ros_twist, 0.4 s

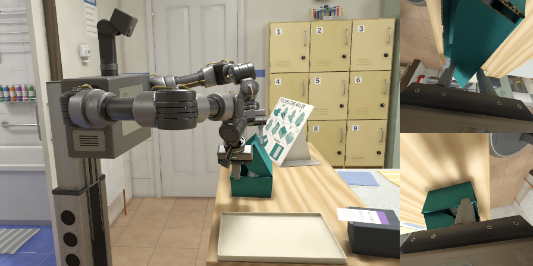R 524 -64 82, -1 46 -89, -100 -2 -1, 0. L 569 39 173, 10 -50 -86, 99 11 6, 50. Base. Camera 665 -1233 472, -22 96 -20, 98 22 -3

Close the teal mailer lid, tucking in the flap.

right_twist: {linear: {x: 0.000, y: 0.000, z: 0.000}, angular: {x: 0.00, y: 0.00, z: 0.00}}
right_gripper: {position: 0.001}
left_twist: {linear: {x: -0.061, y: 0.002, z: -0.075}, angular: {x: 0.01, y: -0.46, z: 0.26}}
left_gripper: {position: 0.050}
cmd_vel: {linear: {x: 0.000, y: 0.000}, angular: {z: 0.000}}
